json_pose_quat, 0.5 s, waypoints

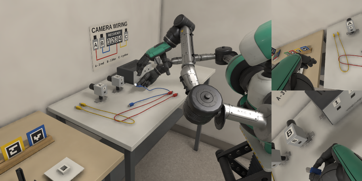R 586 -447 73, 62 68 -39, 41 -70 -58, 3, tips 17 34 124, 16 58 125, 7 44 64, -10 42 57, -22 42 52. L 491 -82 296, 0 0 -100, -100 0 0, 96, tips 15 12 123, 21 -106 124, 4 -106 125, -13 -107 122, -28 -104 102. Base. Camera 486 762 612, 9 -90 -43, -100 -10 0
{"right": {"position": [0.586, -0.447, 0.073], "rotation": [0.381, -0.830, -0.063, -0.402], "gripper": 0.003, "thumb": [0.017, 0.034, 0.124], "index": [0.016, 0.058, 0.125], "middle": [0.007, 0.044, 0.064], "ring": [-0.010, 0.042, 0.057], "little": [-0.022, 0.042, 0.052]}, "left": {"position": [0.491, -0.082, 0.296], "rotation": [0.001, 0.707, -0.707, 0.000], "gripper": 0.096, "thumb": [0.015, 0.012, 0.123], "index": [0.021, -0.106, 0.124], "middle": [0.004, -0.106, 0.125], "ring": [-0.013, -0.107, 0.122], "little": [-0.028, -0.104, 0.102]}, "base": [0.000, 0.000, 0.000]}

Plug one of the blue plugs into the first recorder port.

{"right": {"position": [0.554, -0.515, 0.074], "rotation": [0.509, -0.725, 0.194, -0.421], "gripper": 0.000, "thumb": [0.018, 0.046, 0.120], "index": [0.018, 0.046, 0.120], "middle": [0.007, 0.045, 0.063], "ring": [-0.010, 0.043, 0.056], "little": [-0.022, 0.042, 0.051]}}
